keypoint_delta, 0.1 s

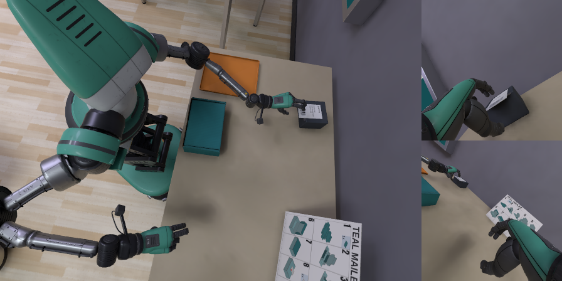R -86 803 -52, 32 94 8, 94 -33 12, 57, tips 15 11 124, 24 82 126, 7 83 126, -10 40 67, -21 39 60. L 454 897 472, 78 62 -3, -62 78 2, 68, tips 15 -5 125, 24 -86 126, 6 -89 126, -10 -40 66, -21 -39 60. Base. Camera 1756, 5 94 33, 100 -5 0

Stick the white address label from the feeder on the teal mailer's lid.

R500501500495501499504498500t500500500i500500499r500500499l500500500 L520503499513485501487517502t500488500i500511500m500512500r500500500l500500500 B500500500
